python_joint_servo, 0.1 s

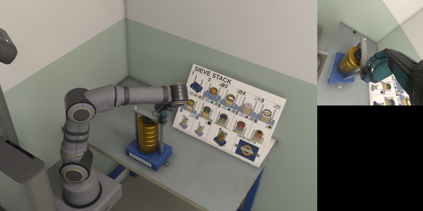R joints 56 2 15 98 36 86 -101, 373 -143 241, 0 -1 -100, 57 82 -1, 34, tips 13 16 104, 18 62 105, 4 62 105. Torso joints 426. Base. Camera -506 -713 1207, 63 42 -65, 56 -83 1
arm.servo_j([0.985, 0.035, 0.265, 1.704, 0.623, 1.505, -1.763])
arm.gripper.move(0.034)
arm.move_thumb(0.013, 0.016, 0.104)
arm.move_index(0.018, 0.062, 0.105)
arm.move_middle(0.004, 0.062, 0.105)
torso.move(0.426)
base.move(0.000, 0.000, 0.000)

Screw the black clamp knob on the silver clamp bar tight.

arm.servo_j([1.010, 0.226, 0.396, 1.491, 0.481, 1.751, -2.049])
arm.gripper.move(0.014)
arm.move_thumb(0.013, 0.026, 0.104)
arm.move_index(0.018, 0.054, 0.105)
arm.move_middle(0.004, 0.055, 0.105)
